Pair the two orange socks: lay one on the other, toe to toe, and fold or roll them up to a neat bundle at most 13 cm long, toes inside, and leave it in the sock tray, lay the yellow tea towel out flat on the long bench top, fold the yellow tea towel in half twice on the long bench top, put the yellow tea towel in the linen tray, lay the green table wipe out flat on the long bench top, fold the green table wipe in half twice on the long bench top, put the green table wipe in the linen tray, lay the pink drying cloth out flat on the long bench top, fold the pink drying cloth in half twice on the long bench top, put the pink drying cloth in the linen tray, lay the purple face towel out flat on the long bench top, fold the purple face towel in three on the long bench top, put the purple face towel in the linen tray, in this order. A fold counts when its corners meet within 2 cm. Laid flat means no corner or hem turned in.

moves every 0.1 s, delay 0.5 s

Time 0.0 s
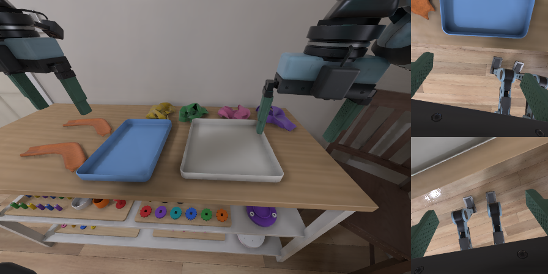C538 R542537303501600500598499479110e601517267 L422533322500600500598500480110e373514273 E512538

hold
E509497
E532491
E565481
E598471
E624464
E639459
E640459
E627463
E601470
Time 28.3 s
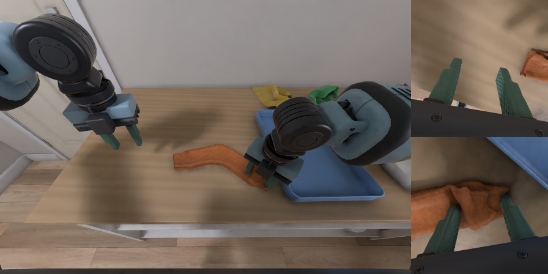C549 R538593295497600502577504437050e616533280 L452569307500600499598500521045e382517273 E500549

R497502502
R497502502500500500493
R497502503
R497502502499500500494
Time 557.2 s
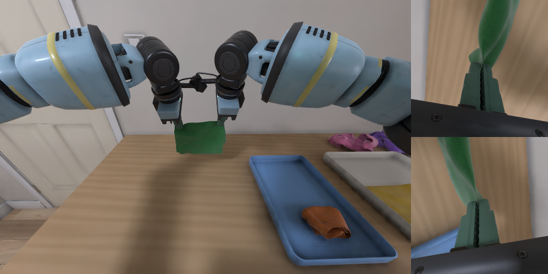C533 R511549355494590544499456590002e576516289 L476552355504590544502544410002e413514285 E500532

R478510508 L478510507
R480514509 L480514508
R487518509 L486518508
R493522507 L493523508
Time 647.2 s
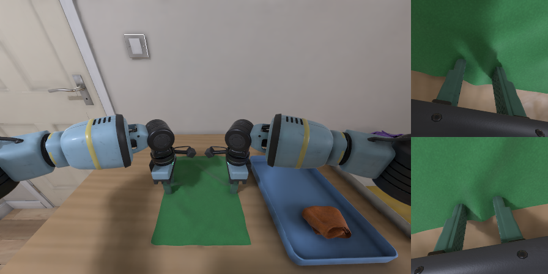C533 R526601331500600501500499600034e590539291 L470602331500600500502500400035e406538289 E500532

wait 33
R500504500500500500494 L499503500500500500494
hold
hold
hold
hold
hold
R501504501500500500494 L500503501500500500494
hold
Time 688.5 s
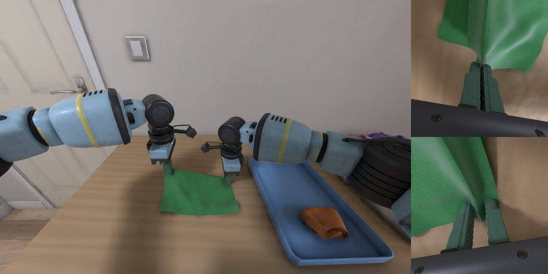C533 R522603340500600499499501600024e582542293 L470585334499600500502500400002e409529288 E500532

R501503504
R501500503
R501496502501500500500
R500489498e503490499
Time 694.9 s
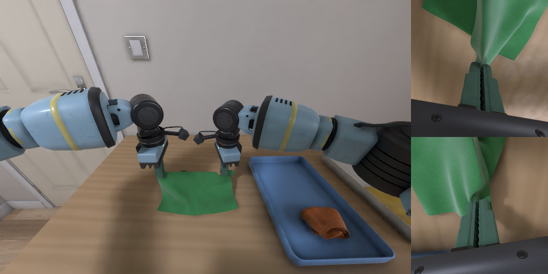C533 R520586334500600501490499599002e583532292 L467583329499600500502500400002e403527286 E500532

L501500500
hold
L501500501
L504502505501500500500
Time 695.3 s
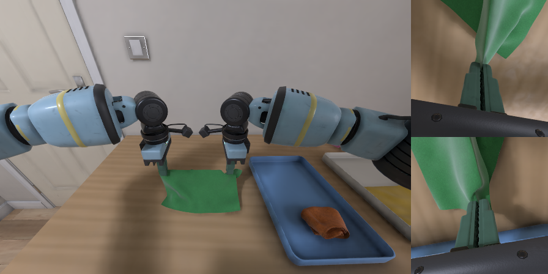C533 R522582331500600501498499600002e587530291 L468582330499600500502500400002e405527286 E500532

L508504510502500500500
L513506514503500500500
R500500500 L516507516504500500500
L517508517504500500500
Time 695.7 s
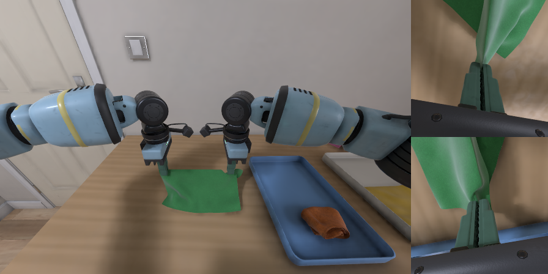C533 R522582331500600500499500600002e587530291 L468582330499600500502500400002e405527286 E500532

L517509518504500500500
L518510517504500500500e520502506
L518511516504500500500
L518512515504500500500
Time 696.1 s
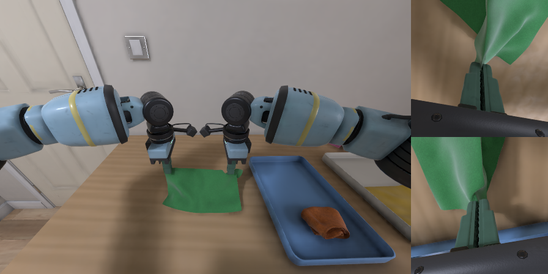C533 R522582331500600500499500600002e587530291 L473584334499600503502503400002e411528289 E500532

L518513514504500500500
L517512514505500500500
L516514512504500500500
L513517506
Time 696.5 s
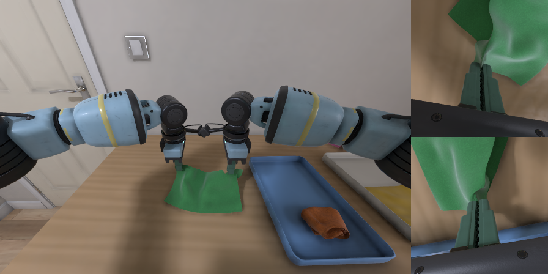C533 R522582331500600500499500600002e587530291 L480588342499600508501508400002e420530292 E500532

L509519501
L504516497
L502512495498500499500
L501509494494500499500
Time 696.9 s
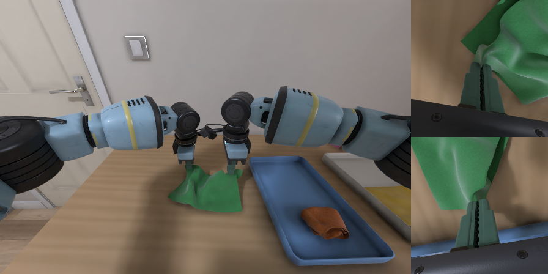C533 R522582331500600500499500600002e587530291 L489594348499599515501515401002e428534294 E500532

L501509495491500500500
L501507497491500500500
L500505499492500500500e511503501
L500505499495500500500
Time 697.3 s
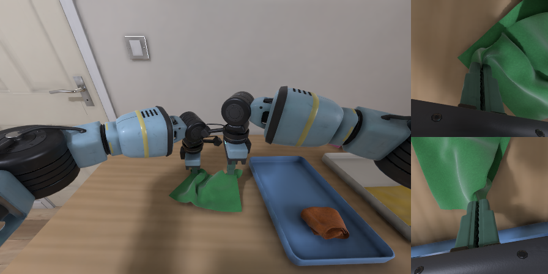C533 R522582331500600500499500600002e587530291 L491601348499599515501515401002e430538295 E500532

hold
hold
hold
R500500500500500500508
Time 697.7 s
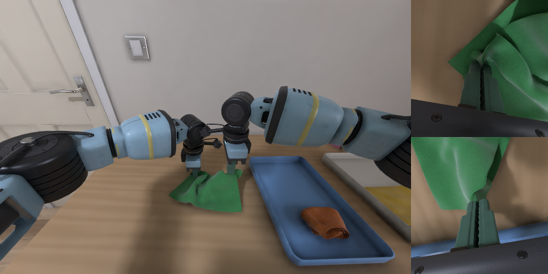C533 R522582331500600500499500600002e587530291 L491603347500600503501503400002e434540295 E500532

hold
R500500501500500500508
hold
R502499500
R503498498
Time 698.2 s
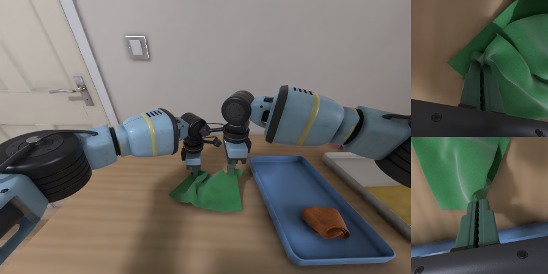C533 R522581331500600500499500600003e587530291 L491603347500600501501501400002e435539295 E500532

R505496497
R505496497
R506496497
R506496497
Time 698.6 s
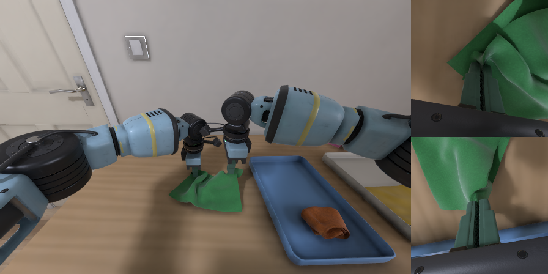C533 R522581331500600500498500600003e587530291 L491603347500600501501501400002e435539295 E500532

R506495497
R506496497
R506496497
R506495497
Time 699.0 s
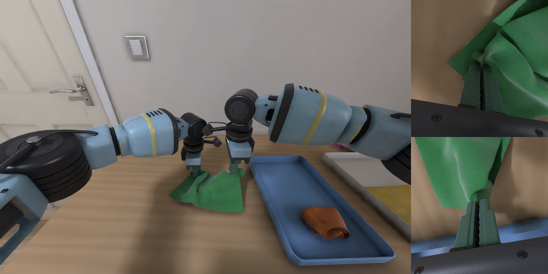C533 R524580330500600501498499600003e590529290 L491603347500600501501501400002e435539295 E500532

R507495497
R507496497e507494496
R507496497500500500508
R507496497
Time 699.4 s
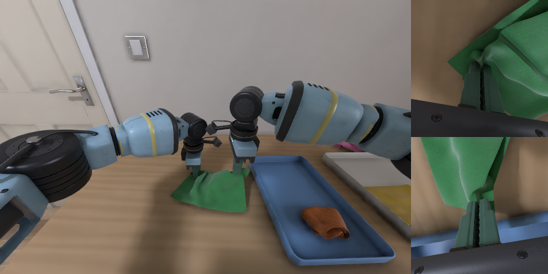C533 R528578328499600501499499600003e592528289 L491603347500600501501501400002e435539295 E500532

R506498498
R504497500
R501499500500500499508
hold
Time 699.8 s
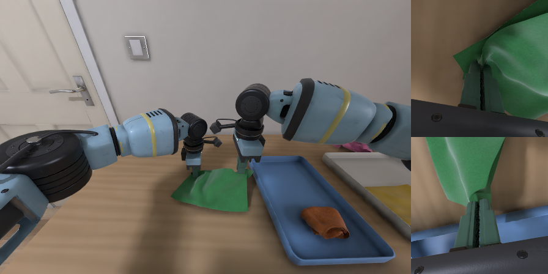C533 R530577327499600501499499600003e595528287 L492604347500600500501500400002e435540295 E500532

hold
hold
hold
hold
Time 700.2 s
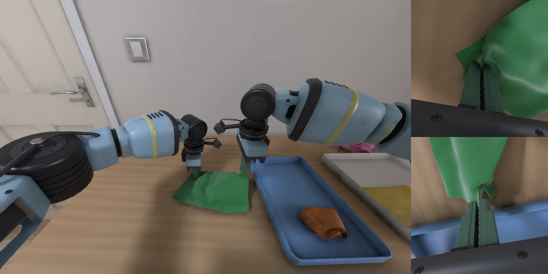C533 R532576327499600501499499600002e597528287 L492604347500600500501500400002e435540295 E500532

R498499501499500500490 L493494497
R495499502 L488482495
R494498502 L486473494
R494497502 L487472492
R495497502 L487473491
R495497501 L486474489
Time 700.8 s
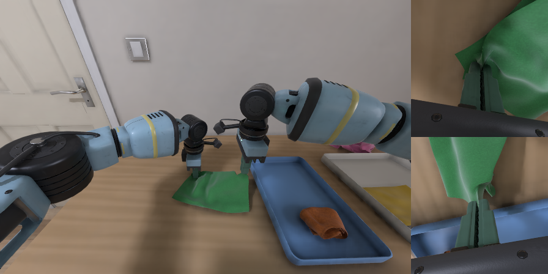C533 R531576327500600500499500600002e596527287 L491603346500600500501500400002e433540295 E500532

R495496500 L486475488
R496496500 L486475487
R497496500 L486477484
R497496501 L487477482e481485492
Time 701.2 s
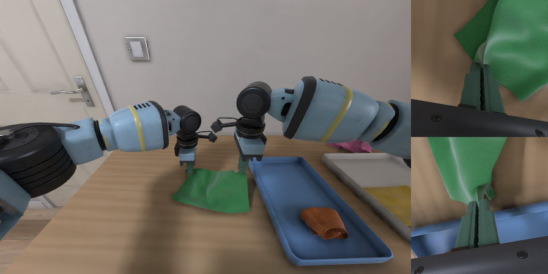C533 R529575327500600500498500600002e593527288 L486593343500600501501501400002e425534294 E500532

R497495501 L487479481
R498494500 L487479482
R499493496 L491484484
R499487493 L495483487499500500500
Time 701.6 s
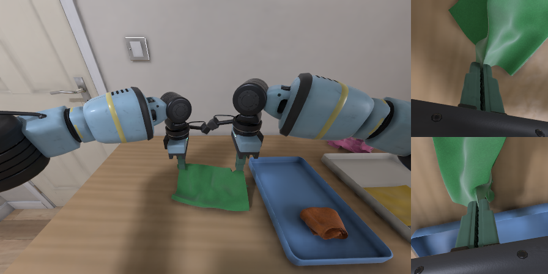C533 R527573328500600500499500600002e592526288 L479581337500600501501501400002e417528291 E500532

R499482488499500500500 L496480485498500500500
R498478484 L496476482498500500500e494486492
R498477483498500500500e501489495 L495474480498500500500
R499477483 L496475480
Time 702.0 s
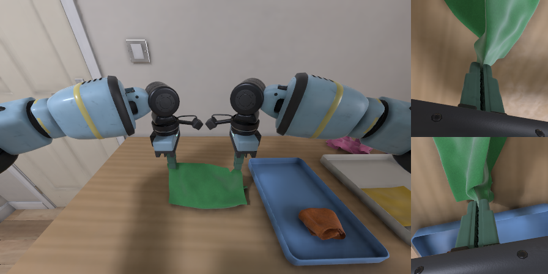C533 R527573328500600500499500600002e591526289 L474575331500600501501501400002e409525288 E500532

R498475482498500500500 L497473480498500500500
R498477481 L498476479
R499477482498501500500 L499476480498500500500
R499475481 L500476480498500500500e499486493
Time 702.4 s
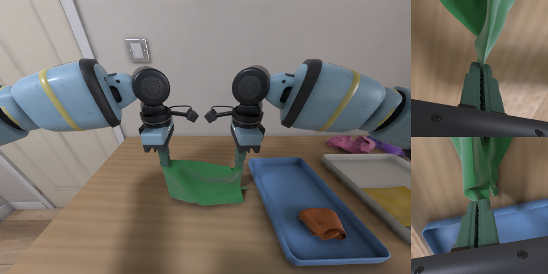C533 R526563322500600499498501600002e592520286 L472564323500600499501499400002e406518284 E500532

R500476480498500500500 L500476480498499500500
R500475480498500500500 L500476479498500500500
R500476480498500500500 L500475480498500500500
R499475479498500500500e499484493 L500474481498500501500
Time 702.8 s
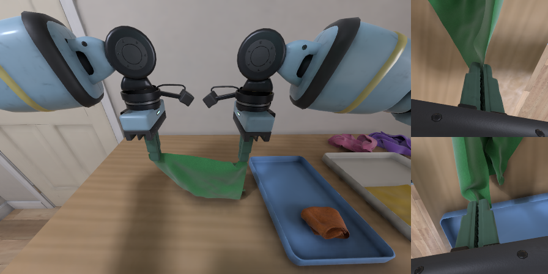C533 R525552314500600497499503600002e592514284 L471552314500600497501497400002e404512281 E500532

R500476478498500500500 L500475480498500500500
R500476477498500500500 L500476478498500500500
R500477478498500500500 L500477477497500500500
R500477478497500500500 L500477477e501486491
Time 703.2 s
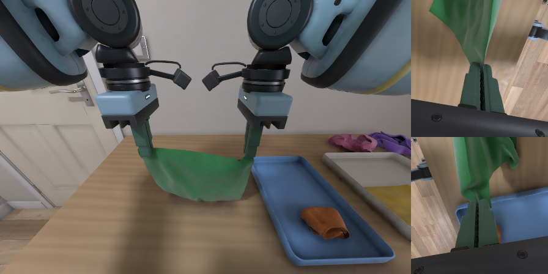C533 R525540304499600494499506600002e593509282 L471540304500600494502494400002e403507278 E500532

R500477477497500500500 L500478477497500500500
R500479477497500500500 L500480478497500500500
R500485481497499499500e499489493 L500485483497500500500
R500491488 L500491488
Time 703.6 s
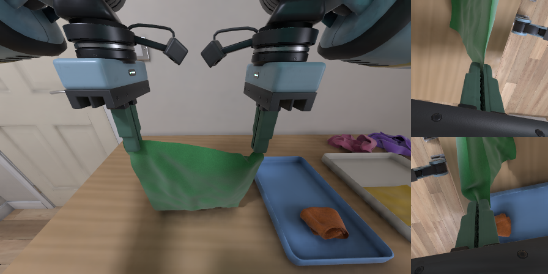C533 R525531296499600492499508600002e593504279 L471531296500600492502492400002e403502275 E500532

R500495494499500500500 L500496493
L500499498499500500500
R500500500
hold
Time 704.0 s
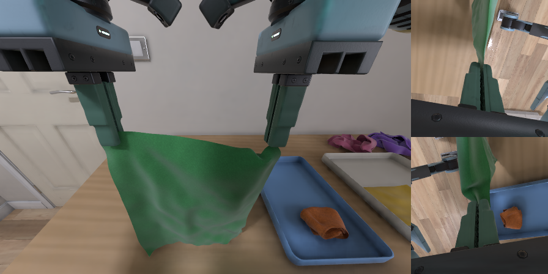C533 R525521285500599488499512599002e592499276 L471521286500599488502488401002e403497272 E500532

hold
hold
hold
hold
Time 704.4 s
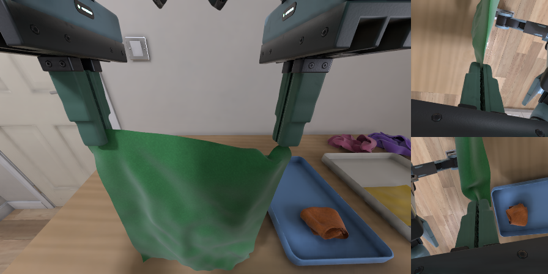C533 R525520284500599487499513599002e592498275 L471520284500599486502486401002e403497271 E500532

hold
hold
hold
hold
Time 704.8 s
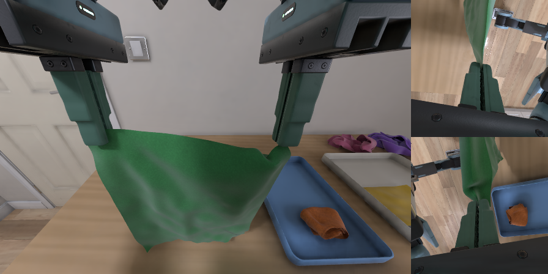C533 R525520284500599487499513599002e592498275 L471520284500599486502486401002e403497271 E500532

hold
hold
hold
hold
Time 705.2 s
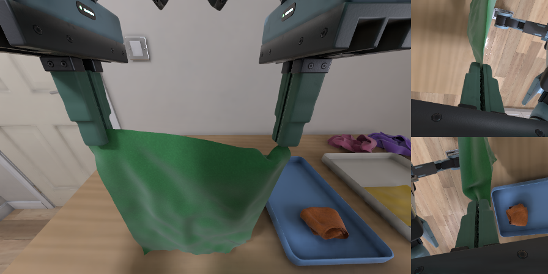C533 R525520284500599487499513599002e592498275 L471520284500599486502486401002e403497271 E500532

hold
hold
hold
hold
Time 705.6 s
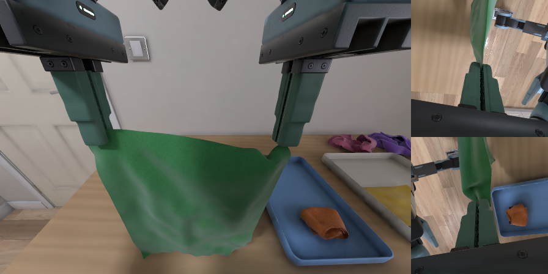C533 R525520284500599487499513599002e592498275 L471520284500599486502486401002e403497271 E500532

hold
hold
hold
hold
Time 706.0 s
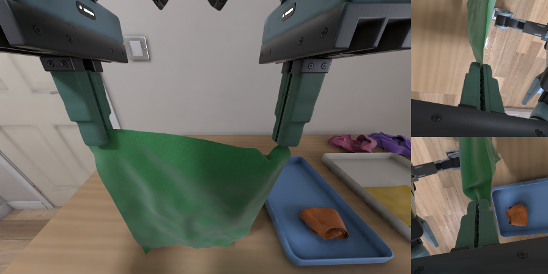C533 R525520284500599487499513599002e592498275 L471520284500599486502486401002e403497271 E500532

R505498497501500500500 L497504496501500500500
R508498496 L495509495502500500500
R506505504501500500500 L496513502
R502513515 L498516513e497507503
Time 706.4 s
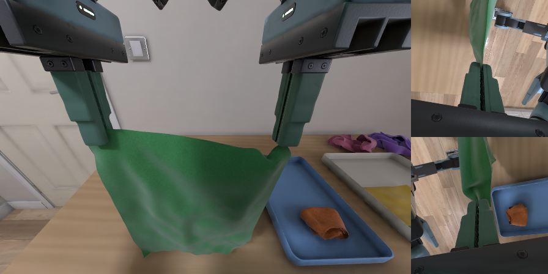C533 R525520284500599487499513599002e592498275 L471520284500599486502486401002e403497271 E500532

R500517523 L499518520
R500516525 L500516522
R500513524 L501513523
R499511525e495506506 L502511524
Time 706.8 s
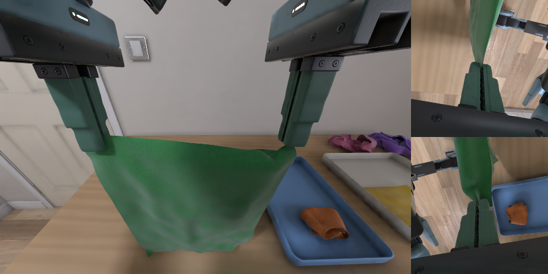C533 R527520284500599488499512599002e594499275 L469524284500599488502488401002e401499271 E500532

R499512526 L501511525
R499512526 L500512525
R500513525 L500512524
R501515524 L500513523e505505506
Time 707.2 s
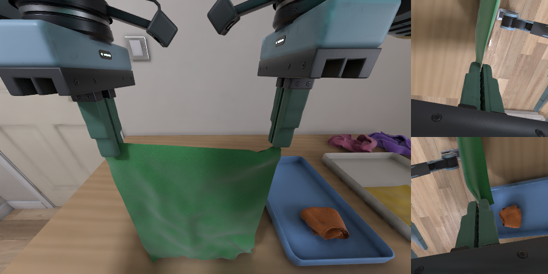C533 R527526292500599488499512599002e593503278 L469530291500599488502488401002e402502274 E500532

R501516522501500500500 L500514522501500500500
R500516522 L499516521
R499518522501500500500 L499517521501500500500
R499519522 L499518522
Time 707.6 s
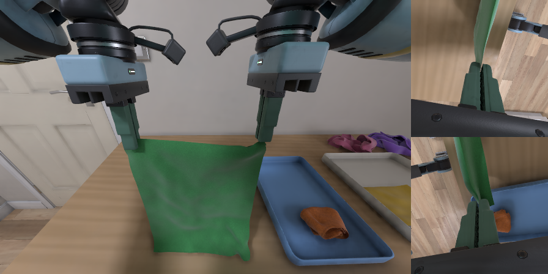C533 R527531303500599488499512599002e591507281 L470535302500599488502488401002e405506278 E500532

R500519521501500500500 L499518522501500500500
R501519520502500500500e496507504 L499518520501500500500
R500520519 L500518519502500500500e504507504
R499520519502500500500 L500519519
